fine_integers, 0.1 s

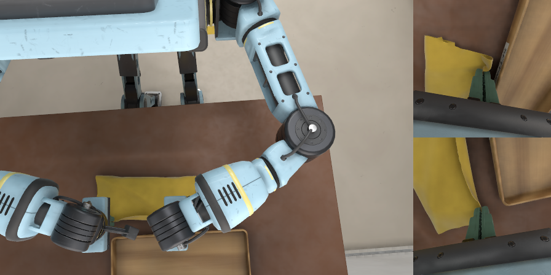R 545 -85 40, -1 0 -100, 100 -1 -1, 2. L 551 86 37, -1 0 -100, 100 -2 -1, 2. Base. Camera 527 155 893, -20 1 -98, 5 100 0
54529,-8503,4029,-22265,-22128,84,190,55100,8613,3708,-22352,-21984,126,204,0,0,0

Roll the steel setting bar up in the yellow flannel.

55219,-8539,2729,-22296,-22164,-8,29,55800,8776,2508,-22377,-22038,37,47,3,-1,1
